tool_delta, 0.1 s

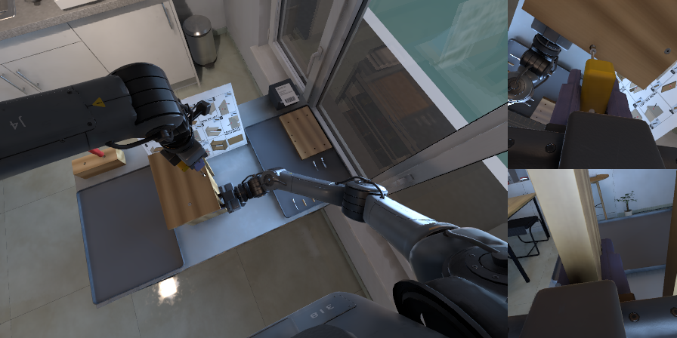R -175 772 121, -92 1 -38, -38 0 92, 20. L -155 531 206, 0 100 0, -73 0 68, 26. Base. Camera 963, 0 94 33, 100 0 0

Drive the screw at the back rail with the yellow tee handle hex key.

R500499500501501500480 L501501501500500448474 B500500500
